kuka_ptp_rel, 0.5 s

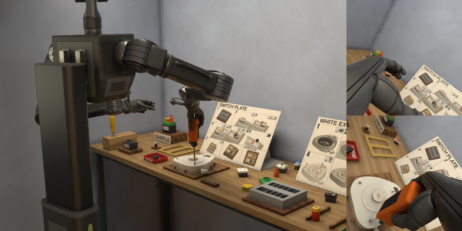R joints 61 37 -85 101 37 -57 53, 530 -79 225, -2 0 -100, 93 37 -2, 36, tips 12 18 104, 18 67 107, 3 66 106, -11 66 102, -23 66 92. L joints -3 36 -35 125 -40 -43 145, 482 118 311, 68 -69 -25, -72 -69 -7, 70, tips 12 2 104, 20 -81 105, 5 -81 105, -8 -34 55, -18 -33 50. Torso joints 940. Base. Camera -1007 -1252 669, 75 63 -20, 64 -77 -3

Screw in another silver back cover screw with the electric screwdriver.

R: PTP_REL {A1 -0.02, A2 0.09, A3 0.01, A4 0.12, A5 -0.04, A6 0.01, A7 0.03}
R: GRIP(20.3)
R: SET_thumb({thumb_x 5.7, thumb_y 0.6, thumb_z -1.5})
R: SET_index({index_x -0.4, index_y 2.0, index_z 0.3})
R: SET_middle({middle_x -0.9, middle_y -0.3, middle_z -0.6})
L: PTP_REL {A1 -0.04, A2 -0.03, A3 -0.03, A4 0.07, A5 -0.06, A6 -0.06, A7 -0.04}
L: GRIP(70.7)
